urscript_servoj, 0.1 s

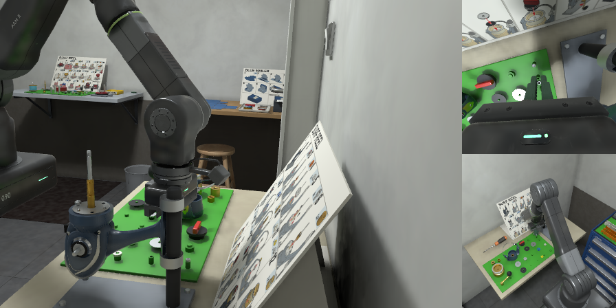R joints 11 55 83 0 41 -2, 566 -165 44, 0 0 -100, -16 -99 0, 8. Torso joints 471. Base. Camera 747 -768 373, -13 96 -25, 99 15 5
servoj([0.1926, 0.9662, 1.4513, -0.0014, 0.7204, -0.0278])
rq_move(236)
set_torso([0.471])
set_base([0.000, 0.000, 0.0000])

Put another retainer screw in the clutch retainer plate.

servoj([0.2190, 0.8742, 1.4609, -0.0011, 0.8046, -0.0544])
rq_move(241)
set_base([0.000, 0.000, 0.0001])
